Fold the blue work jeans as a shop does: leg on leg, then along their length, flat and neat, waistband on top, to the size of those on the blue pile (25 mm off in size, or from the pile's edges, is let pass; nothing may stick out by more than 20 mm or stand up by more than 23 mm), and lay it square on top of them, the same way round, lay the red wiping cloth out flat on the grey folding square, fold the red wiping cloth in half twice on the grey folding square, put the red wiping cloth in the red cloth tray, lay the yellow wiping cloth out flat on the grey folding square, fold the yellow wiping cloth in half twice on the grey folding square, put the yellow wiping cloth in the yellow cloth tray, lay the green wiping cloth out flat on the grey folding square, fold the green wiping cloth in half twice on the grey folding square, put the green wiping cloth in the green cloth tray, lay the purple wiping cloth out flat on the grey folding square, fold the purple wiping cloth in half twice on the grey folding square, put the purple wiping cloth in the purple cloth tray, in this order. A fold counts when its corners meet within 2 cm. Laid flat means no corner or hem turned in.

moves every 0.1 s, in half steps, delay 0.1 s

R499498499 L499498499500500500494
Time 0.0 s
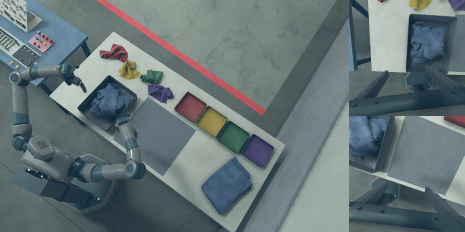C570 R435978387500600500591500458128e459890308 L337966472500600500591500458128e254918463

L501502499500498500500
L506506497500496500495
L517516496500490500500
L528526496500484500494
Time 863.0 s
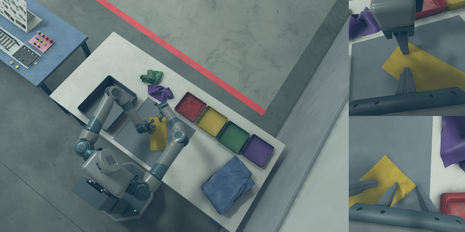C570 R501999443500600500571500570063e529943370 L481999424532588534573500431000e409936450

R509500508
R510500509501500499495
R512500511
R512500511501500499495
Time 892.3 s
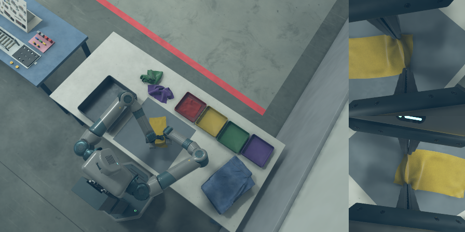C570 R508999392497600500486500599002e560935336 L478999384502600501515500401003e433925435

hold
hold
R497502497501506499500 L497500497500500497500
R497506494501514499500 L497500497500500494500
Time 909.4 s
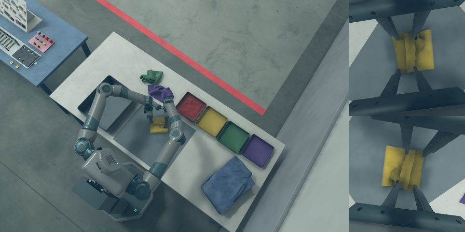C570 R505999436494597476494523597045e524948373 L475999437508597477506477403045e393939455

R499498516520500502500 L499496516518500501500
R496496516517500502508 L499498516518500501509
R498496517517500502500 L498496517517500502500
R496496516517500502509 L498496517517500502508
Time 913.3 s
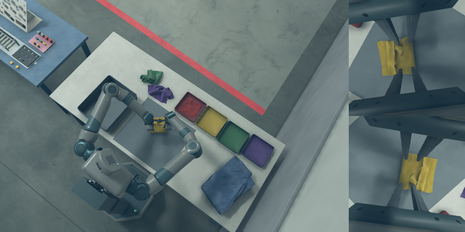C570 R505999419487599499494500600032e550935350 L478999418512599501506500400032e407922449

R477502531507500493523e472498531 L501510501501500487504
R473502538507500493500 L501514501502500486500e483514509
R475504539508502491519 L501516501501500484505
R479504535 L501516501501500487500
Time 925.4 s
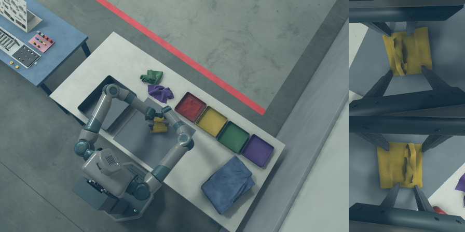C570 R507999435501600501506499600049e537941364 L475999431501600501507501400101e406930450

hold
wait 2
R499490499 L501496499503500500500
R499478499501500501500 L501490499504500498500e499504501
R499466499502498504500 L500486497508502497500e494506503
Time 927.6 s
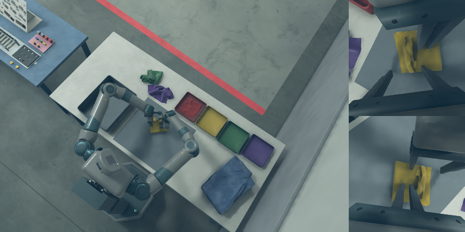C570 R494999424472596498494500600016e548947353 L474999439504600506507505400101e401931452

R500514497 L499498507
hold
hold
hold
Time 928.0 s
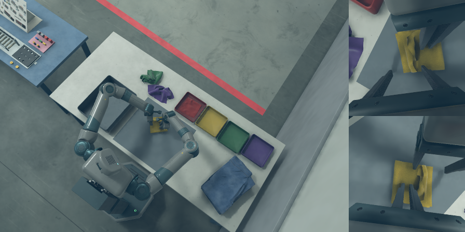C570 R494999424472596498494500600016e547948354 L474999441505600506507506400101e400931452

hold
L499498504
L498498511
L498498517
L498496520
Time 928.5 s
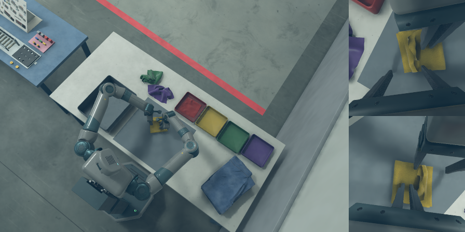C570 R494999424472596498494500600016e547948354 L474999442505600506507506400101e400931453

L497494519
L497490519
L496488516
L498488517
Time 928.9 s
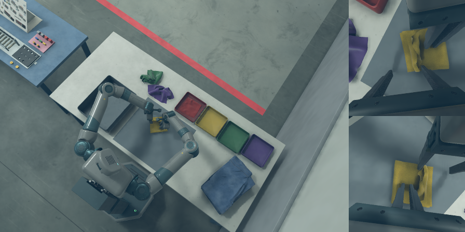C570 R494999424472596498494500600016e547948354 L474999445505600506506506400101e398931453

L498490517
L498492517
L498494517
L497496519
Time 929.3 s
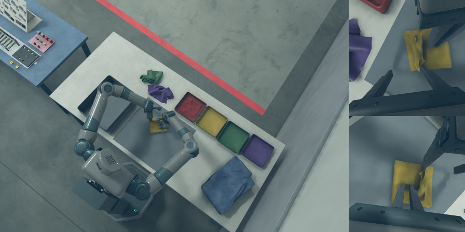C570 R494999424472596498494500600016e547948354 L473999448505600506507506400101e397931453

L498500520
L497504521
L498506520
L499506516
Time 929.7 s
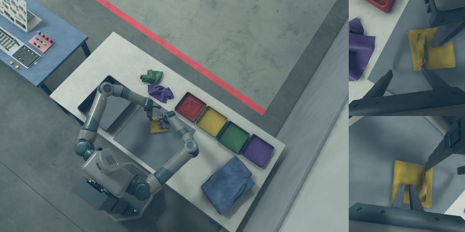C570 R494999424472596498494500600016e547948354 L473999451505600506507506400101e396932454

L499502510
hold
hold
hold
R499492499
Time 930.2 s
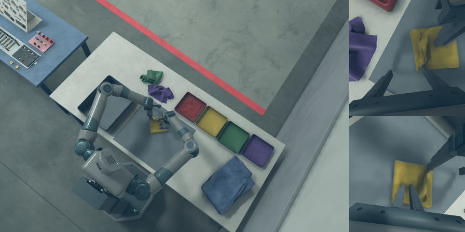C570 R494999424472596498494500600016e547948354 L473999453505600506507506400101e396933454

R500482500e497486503
R501466501501500499500
R503456503501500496503
R508458510501498493500
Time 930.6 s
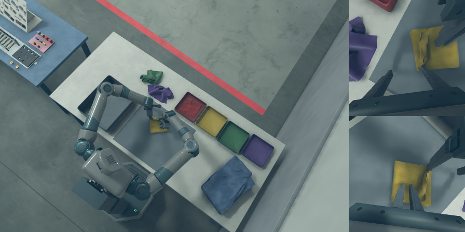C570 R495999424472596498494500600016e547947354 L473999453505600506507506400101e396932454

R512466519501500490505
R519474536501500487500
R522480547502500483500
R522488550501500482500
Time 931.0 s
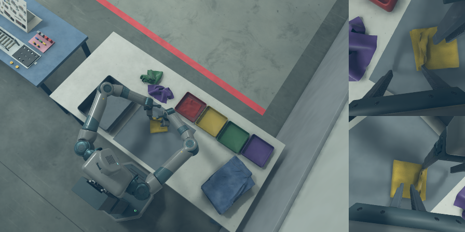C570 R497999428478597499494500600022e546942355 L473999453505600506507506400101e396932454

R519492550501500482503
R516498547501500482500e452496543
R512504543502500483500
R507508534502500486500
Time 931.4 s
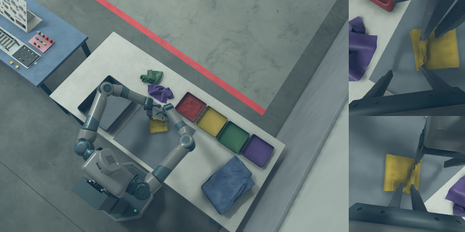C570 R500999436487599499494501600025e540941361 L473999453505600506507506400101e396932454

R502514521
R502518510501500493500
R500520503
R500522500
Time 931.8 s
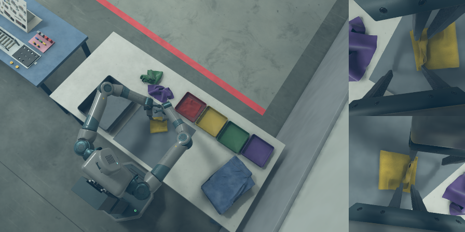C570 R500999440492600499494501600025e535941365 L473999453505600506507506400101e396932454

R500520497
R500518497
R500514497
R499508499
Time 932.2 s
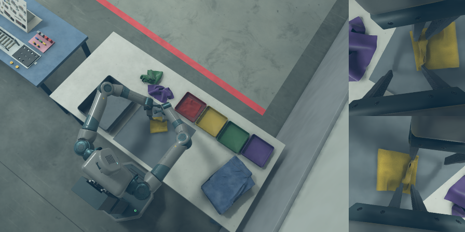C570 R501999440493600499494500600025e534943366 L473999453505600506507506400101e396932454

hold
hold
R500498497501500501494
R500498497
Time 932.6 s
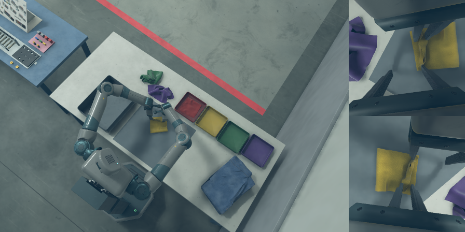C570 R500999440493600499494500600025e534944366 L473999453505600506507506400101e396932454

hold
R500498497500500500500
R500498497500500500493
hold
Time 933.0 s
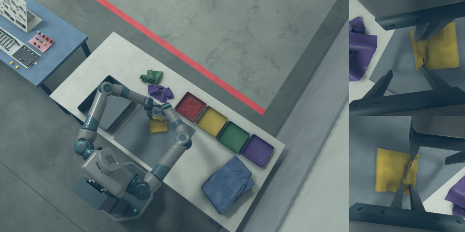C570 R501999440492600500494500600012e535944366 L473999453505600506507506400101e396932454

hold
R500498497500500500496
hold
hold
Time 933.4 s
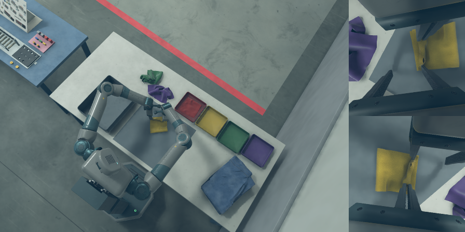C570 R501999440492600499494500600007e534944366 L473999453505600506507506400101e396932454

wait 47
R499498499500500500495
hold
hold
R500500497
Re495500506
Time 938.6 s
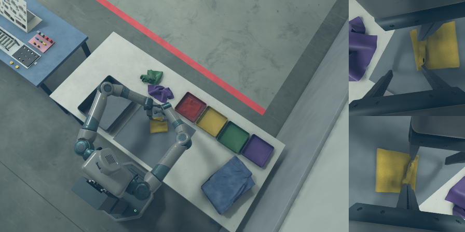C570 R500999440492600499494500600002e534944366 L473999453505600506507506400101e396932454

hold
hold
hold
hold
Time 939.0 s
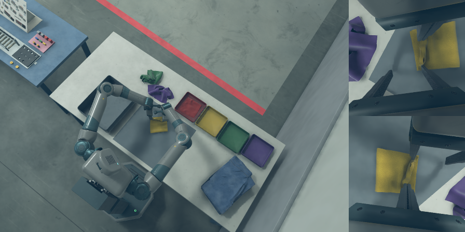C570 R501999440492600499494500600002e534944366 L473999453505600506507506400101e396933454

hold
R501494499499500501500
R503488500497500503500
R504480498495500506500
R506474497495500509500
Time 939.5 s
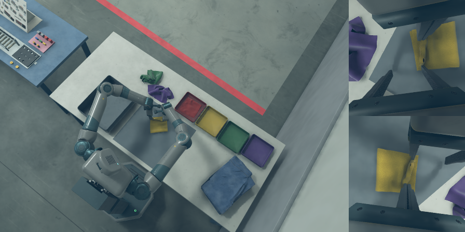C570 R501999440492600498494501600002e534943366 L473999453505600506507506400101e396932454

R508472494493500510500
R508472491492500512500
R507472490494500513500
R508470488496502513500
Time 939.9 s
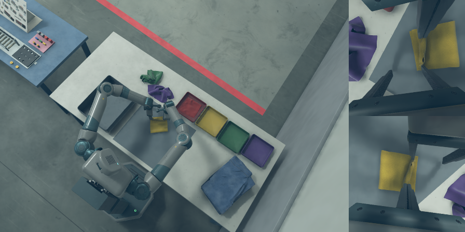C570 R502999440486599495494504600002e535944366 L473999453505600506507506400101e396933454

R508470485498502514500
R506470484499502513500
R506474484498500511500
R504480487499500510500
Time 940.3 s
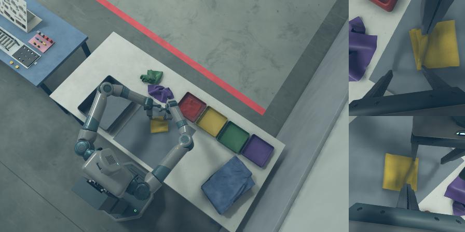C570 R503999438479598494494505600002e538944363 L473999453505600506507506400101e396933454

R501486490
hold
hold
hold
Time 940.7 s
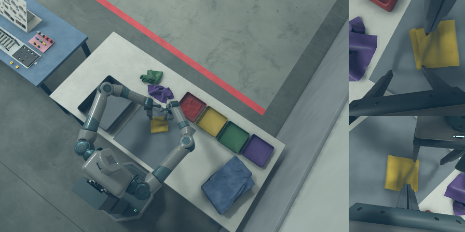C570 R503999437476597493494505600002e540944361 L473999453505600506507506400101e396933454

hold
R498498493507500504500 L500494497
R495498485516500506500e534498469 L500486497
R490498472527500511500 L500476497500500497500
R486498462536498517500 L500468497
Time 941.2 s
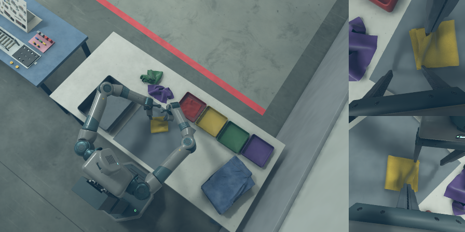C570 R503999436474597497494501600002e542943359 L473999453505600506507506400101e396932454

R484498458538498521500 L498468496
R484498461538496524500 L501470496500500497504
R486498465535496524500 L504474496500500497500
R487500467534494523500e554544414 L508476494500502494500
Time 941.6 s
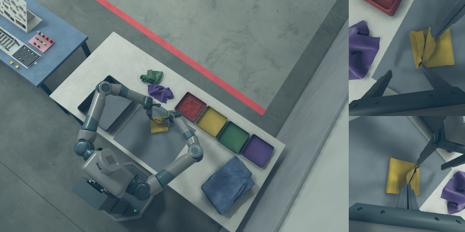C570 R501999430465592516493481598002e554945345 L473999453506600506507505400105e394930454

R489504468532494524500 L512480490
R490506469531492523500 L516480485501502493500
R492510471528494523500 L520484483501500493500
R493510475524494519500 L523486483501500493500e514494497
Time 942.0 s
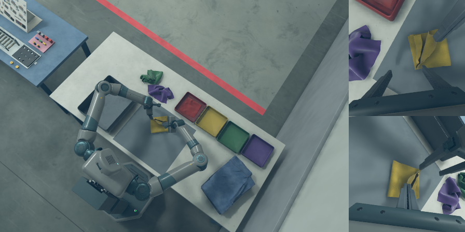C570 R499999426453583529493464593002e562952332 L475999452509599506506505400105e393928454

R495510482519496515500 L525490485501500493500
R495506487513496509500 L526494483501500493505
R495504490 L530498484500500492500
R495502493 L536502487500500492500
